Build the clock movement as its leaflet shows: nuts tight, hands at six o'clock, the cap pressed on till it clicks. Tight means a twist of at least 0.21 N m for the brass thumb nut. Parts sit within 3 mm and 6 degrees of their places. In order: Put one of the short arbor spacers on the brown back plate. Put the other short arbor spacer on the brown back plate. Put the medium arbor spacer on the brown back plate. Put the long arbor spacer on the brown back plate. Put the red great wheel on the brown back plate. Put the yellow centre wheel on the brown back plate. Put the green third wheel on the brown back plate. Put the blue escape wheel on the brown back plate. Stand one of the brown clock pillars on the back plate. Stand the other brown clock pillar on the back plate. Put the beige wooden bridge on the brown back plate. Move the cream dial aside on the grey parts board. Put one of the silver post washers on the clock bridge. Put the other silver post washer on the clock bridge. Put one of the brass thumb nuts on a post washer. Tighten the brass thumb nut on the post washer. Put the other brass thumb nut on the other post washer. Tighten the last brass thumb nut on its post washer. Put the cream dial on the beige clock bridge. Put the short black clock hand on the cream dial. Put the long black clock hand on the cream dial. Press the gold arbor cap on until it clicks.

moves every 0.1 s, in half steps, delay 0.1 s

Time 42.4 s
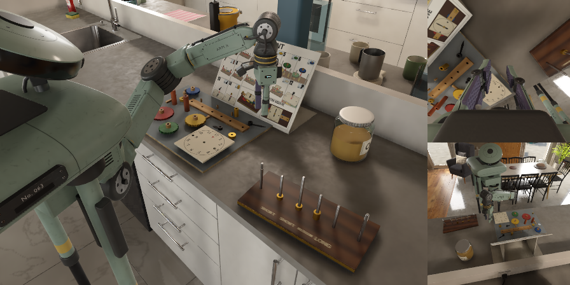C537 R532635478500600499505499400032e453613491

R457534620502532500500e446518526
R461542620500532500500e458526524
R463546622500532500500e458512516
R459544624502530500500e462510514
R457542618502530500500e470520514
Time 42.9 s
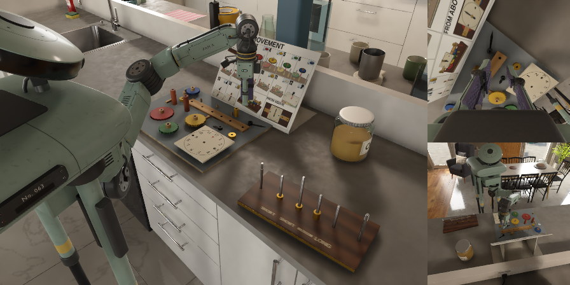C537 R521646511500600499476499403032e439617497

R463546602502528500500e480528514
R477554564502522500500e482528512
R490558532502516500500
R498544508502508500500
R502528502
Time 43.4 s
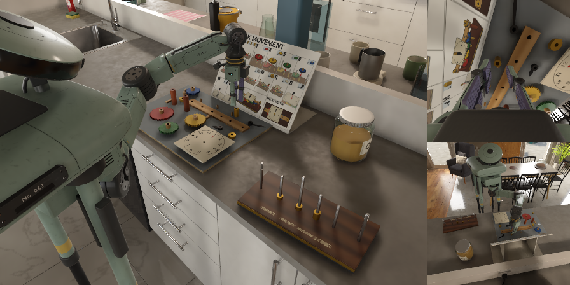C537 R514659529500600499457499410032e433623501

hold
R502502500
R502500500
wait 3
R502512498
R504526498
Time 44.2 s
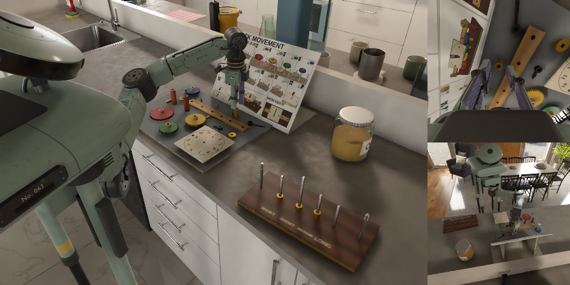C537 R515661530500600500457500410032e433626501

R502534498
R500532500
R498524500
R500514500
R500506500
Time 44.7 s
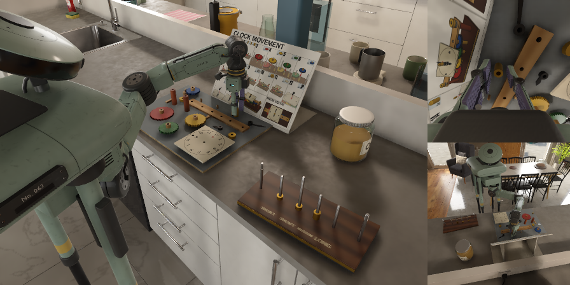C537 R515669529500600500457500410032e432630502

hold
R500502500500500500476
R500500500
hold
hold
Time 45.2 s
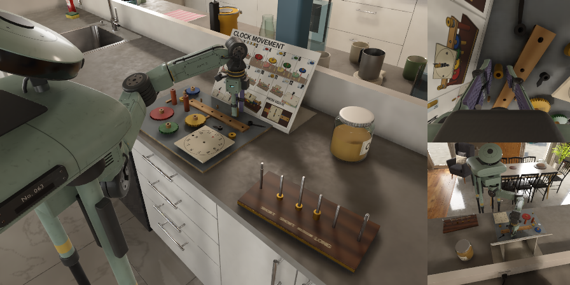C537 R515669529500600500457500410025e431630503

hold
hold
hold
hold
hold
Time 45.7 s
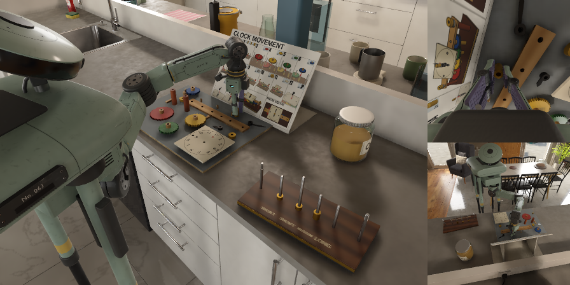C537 R515669529500600500457500410015e432630503

hold
R500482500
R502464494500498500500e506474494
R514446466500488500500
R529442436500478500500
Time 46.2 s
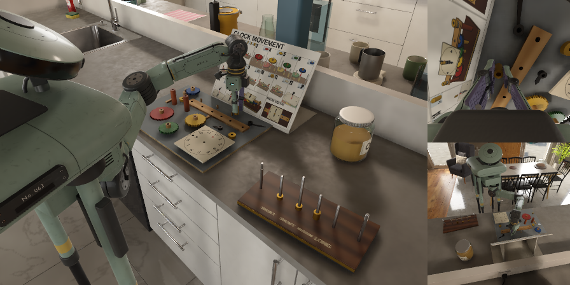C537 R515666529500600500457500410015e432628502

R539450406500472500500
R541464390500470502500e528468484
R543474382500470502500
R541480382498470500500
R543478378498468500500e540476480
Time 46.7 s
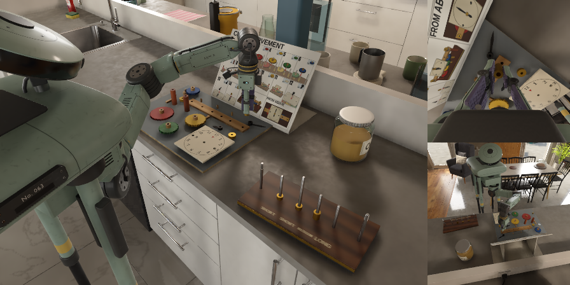C537 R524654505499600501480501402015e439620498

R543476380498468500500e546470474
R545470374500468500500e554466468
R545472372500468500500e558468465
R547476374498470500500e562470459
R549480374498470498500e566472453
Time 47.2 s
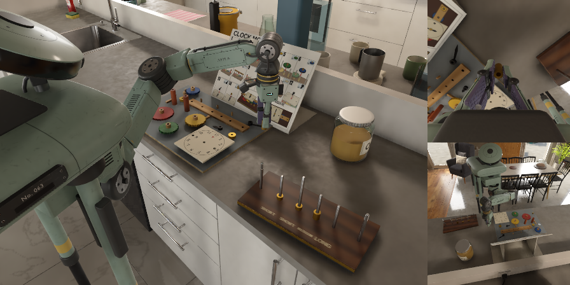C537 R536648472499600501509501400015e452612491

R551480376500468498500e568474447
R551480376500468498500e571474439
R553484378500468500500e575488435
R551486382498470500500e581506435
R551482380498470498500e577502425
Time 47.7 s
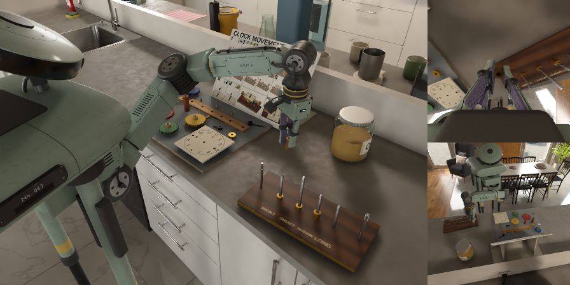C537 R550642439499600501538501407015e471606476

R549480378500470498500e567490413
R545482374500468498500e561486405
R543486374500470498500e557492401
R541492380500470498500e551498398
R537500398500474498500e541502408
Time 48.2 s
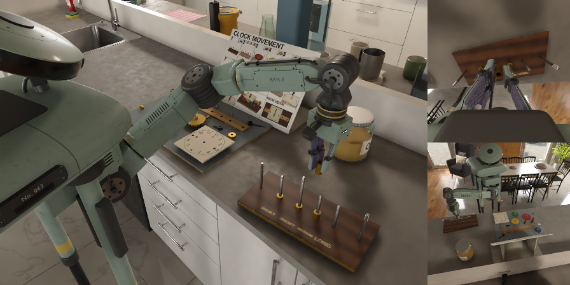C537 R562638406499600500562501422015e490604451

R531514426500478498500
R522526452500484498500
R512530478500492498500
R504524494
R500514502
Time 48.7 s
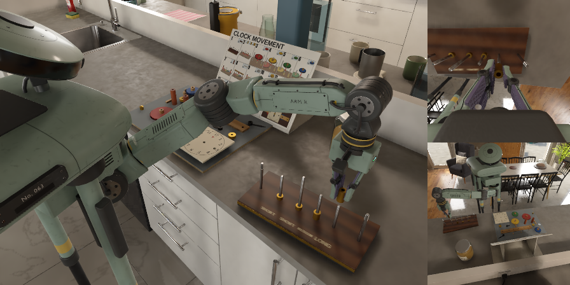C537 R569642388499600501575501434015e498607435

hold
R500502502
hold
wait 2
R498504500
R498508500498498500500
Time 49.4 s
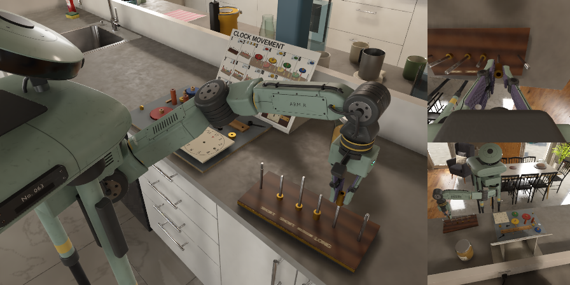C537 R569644388500600500575500434015e498608437

R498510500
R500510500
R500510500
R500510500
R500506500
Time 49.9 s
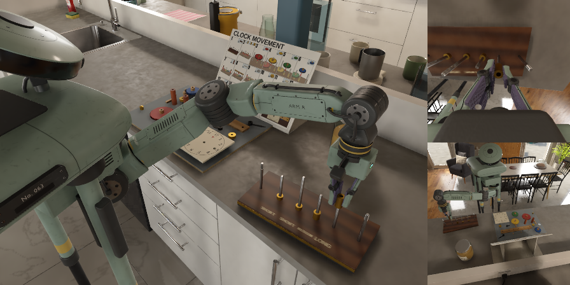C537 R569647388500600500575500434015e498609439

hold
hold
hold
R498510500
R498524500
R498544500e502510512
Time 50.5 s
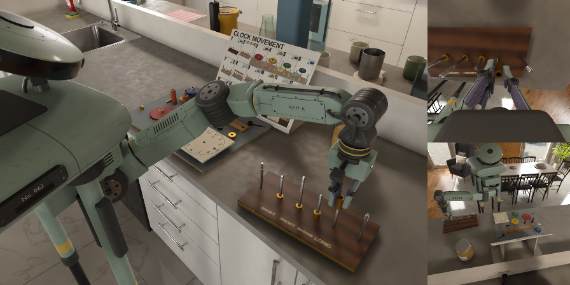C537 R569648388500600500575500434015e498610439

R498556498
R498556500
R498552500
R496542500500500502500
R496532500
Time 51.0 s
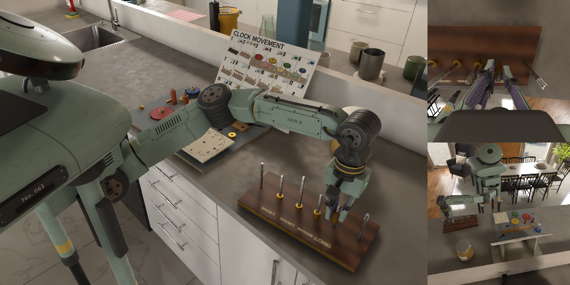C537 R569661388501600500575499434015e499614443

R496522500
R498514500500500502514
R498508500500500502513
hold
hold
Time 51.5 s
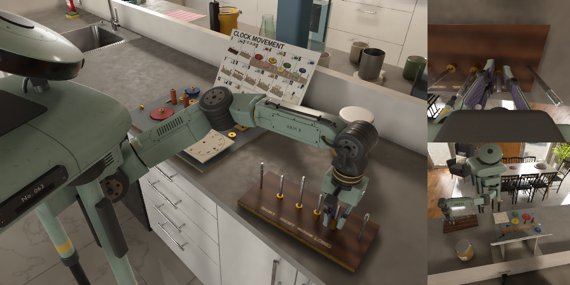C537 R569666388500600500575500434019e499617444

hold
R500500500
hold
hold
R500478502e496484494
R502450502500500500505
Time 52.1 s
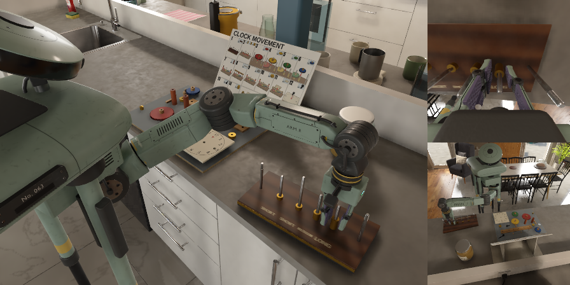C537 R569666388500600500575500434028e499617444

R502410502
R498384508e488454470
R480382530500502500500e474446494
R456400552e460450532
R431434577e451474580
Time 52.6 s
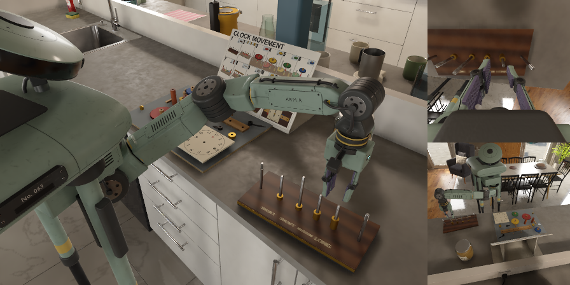C537 R566641392500600500575500434033e496607440

R417470589e443496607
R411498601e431504617
R411510603500502502500e421504611
R411516605e413508605
R409518605e407514595
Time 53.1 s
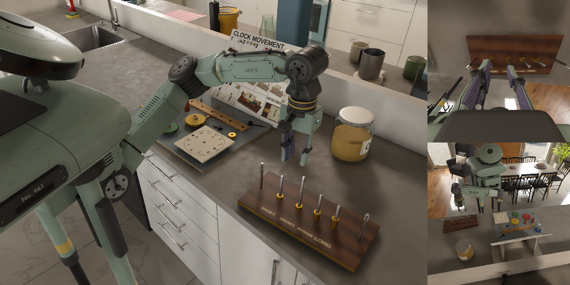C537 R544635417501600500574499433033e478603467

R409518607e401522589
R411518605500502502500e401526577
R413520603e393520565
R409520605e385520557
R409516605500502504500e386526549
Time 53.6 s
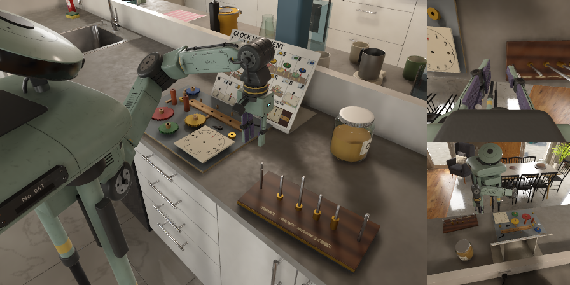C537 R521640444501600500574499432033e451608489

R409512605e390532541
R407512605e382526529
R405512601e372508511
R409512601e374504499
R415512603502502502500e384502489
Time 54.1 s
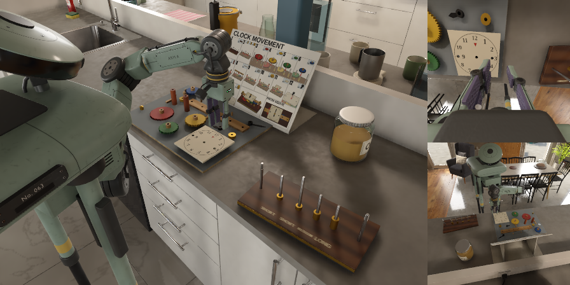C537 R496643472500600500573500432033e419614498

R417516603e394506485
R415518601e398504477
R411520603500500500500e402506471
R409520601500502500500e414512471
R411518601e424502467
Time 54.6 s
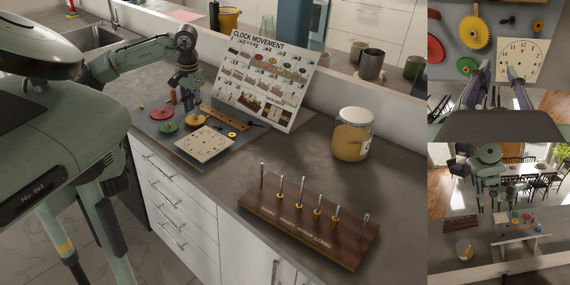C537 R473647499500600499572499431033e390616494

R411516603e438504471
R411518603e448506474
R415522597502502502500e458498474
R419528595e466504480
R427532585e476518492
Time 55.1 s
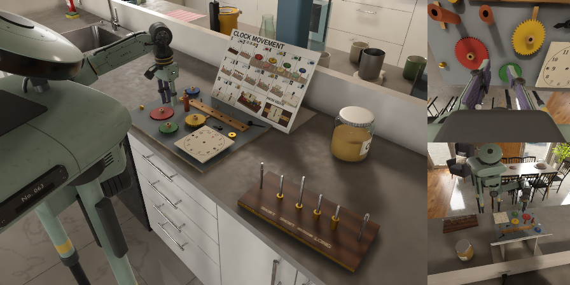C537 R450653526500600499571500430033e374618486

R447542562502500500500e480528498
R468546540e484528500
R486538518e492520502
R496528508
R500514502
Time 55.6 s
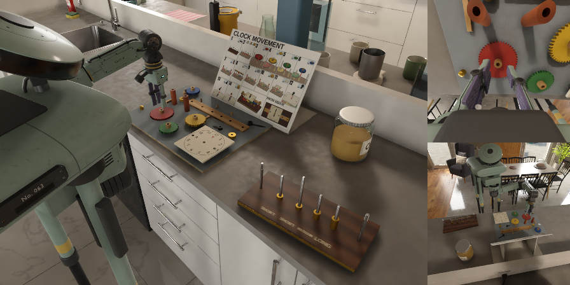C537 R439663538500600500571500429033e370624485

hold
hold
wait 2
R500510500
R502518500
R500524502
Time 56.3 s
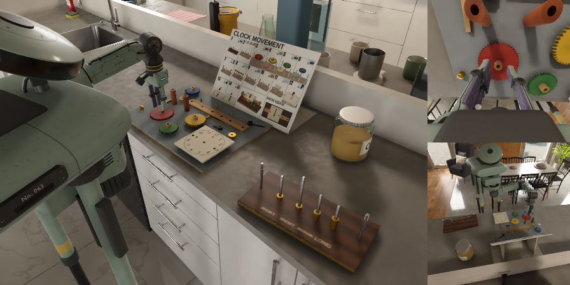C537 R439665538500600500571500430033e369625486

R500522502
R498518502
R498512500
R500506500
hold
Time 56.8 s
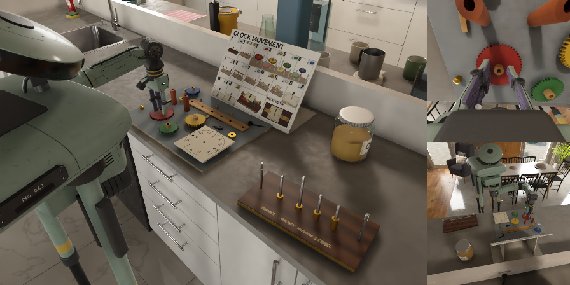C537 R439670538500600500571500430033e368628486

hold
R500500500500500500475
hold
hold
hold
hold
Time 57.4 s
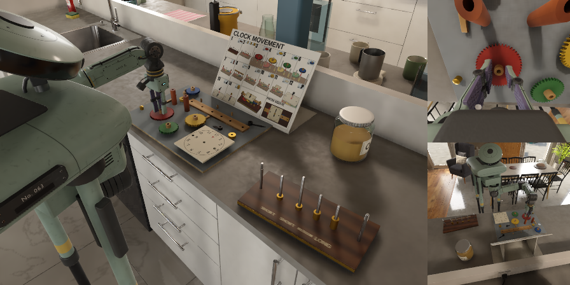C537 R439670538500600500571500430023e368628486

hold
hold
hold
hold
hold
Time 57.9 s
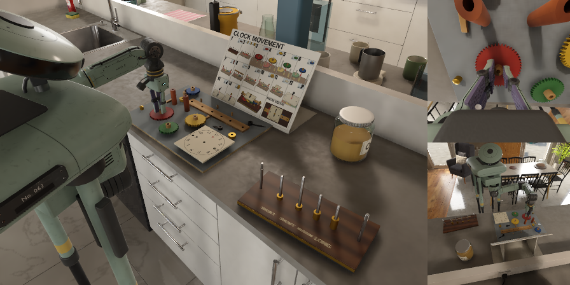C537 R439670538500600500571500430016e368628486

R500480500
R504458496e508474498
R522444474e512464496
R542440448e518460498
R559448429e520464500
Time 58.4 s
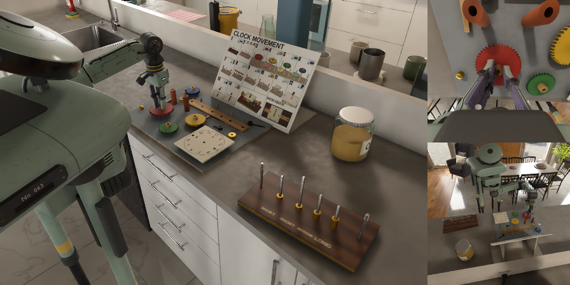C537 R441662536500600500571500430016e370624486

R567458419498498500500e522468502
R569470411e526470504
R569478411e530470504
R573482413e536472508
R573484417e542472510
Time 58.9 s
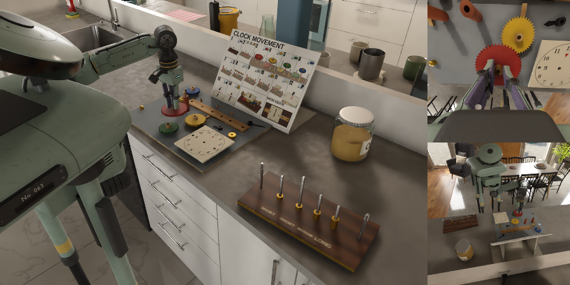C537 R458652515499600501572501430016e376614486

R573486415500498498500e548470510
R571486415
R575484411498498500500e566492525
R575482409e576492525
R575482409e582494523
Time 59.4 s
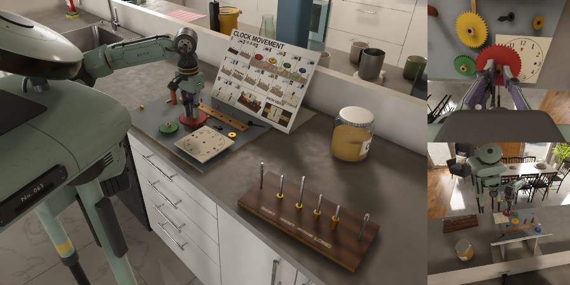C537 R478648492499600501573501431016e390608490

R571482409e586496521
R571486411500498498500e592502521
R571488413e596500513
R569488411e596490501
R569486405e606496497
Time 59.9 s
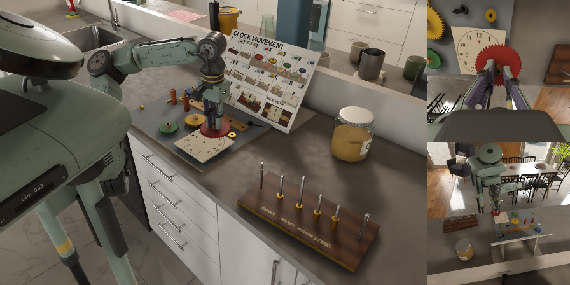C537 R497644468499600501573501432016e414606494

R571484407e608496489
R573484409498498498500e616504483
R571486413e606498473
R571486413e602490463
R571484415e604500457
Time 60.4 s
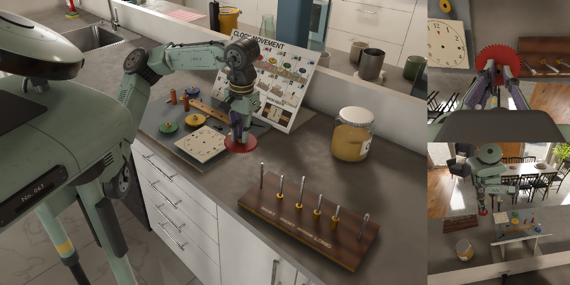C537 R516640443499600500574500433016e444605490

R571484415500498498500e602500449
R569492415e591494441
R561502423e573490443
R551516434e556498455
R536528454500498498500e538504472
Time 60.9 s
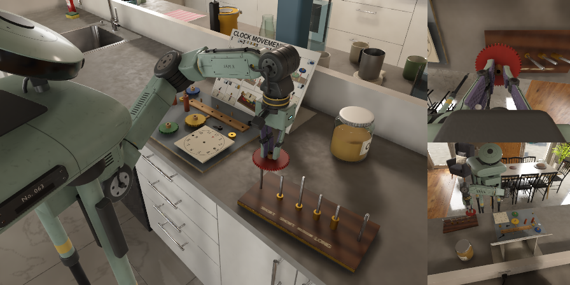C537 R534637420499600500575501433016e469603476

R520530478e518508490
R506524494
R500512502
R500504504
hold
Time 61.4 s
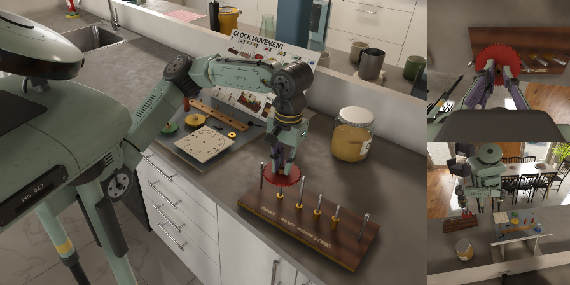C537 R539643414500600500575500434016e474605473

hold
hold
R500502500
R502506500
R502508502
R500510502
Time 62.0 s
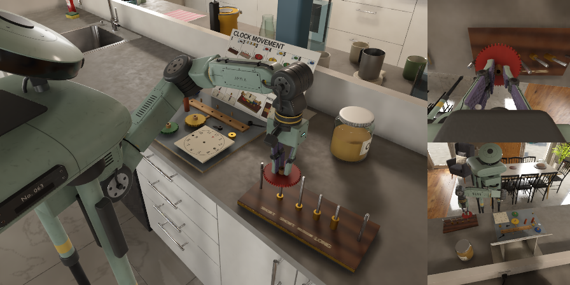C537 R539644414500600500575500434016e474605473

R500510500
R500510498
hold
hold
hold
